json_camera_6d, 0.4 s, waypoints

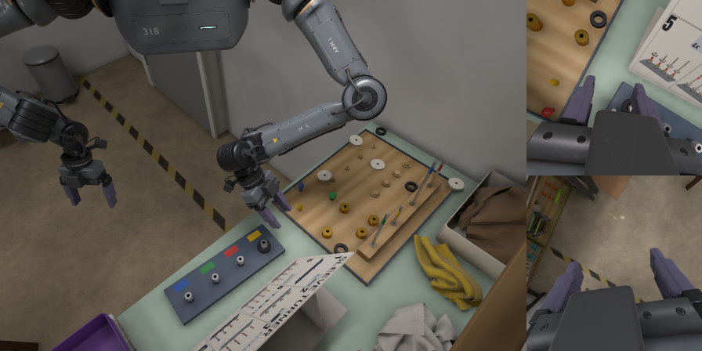R -464 69 915, 0 81 59, -100 -5 7, 94. L 45 107 888, 54 74 40, -51 67 -55, 52. Base. Camera 1632, -2 -64 -77
{"right": {"position": [-0.464, 0.069, 0.915], "rotation": [-0.085, 0.583, -0.808, -0.996, -0.049, 0.069], "gripper": 0.094}, "left": {"position": [0.045, 0.107, 0.888], "rotation": [0.670, -0.096, -0.736, -0.505, 0.668, -0.546], "gripper": 0.052}, "base": [0.000, 0.000, 0.000]}

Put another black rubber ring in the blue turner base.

{"right": {"position": [-0.464, 0.069, 0.915], "rotation": [-0.085, 0.583, -0.808, -0.996, -0.049, 0.069], "gripper": 0.094}, "left": {"position": [0.152, 0.029, 0.963], "rotation": [0.773, -0.349, -0.530, -0.086, 0.770, -0.632], "gripper": 0.052}, "base": [0.000, 0.000, 0.000]}
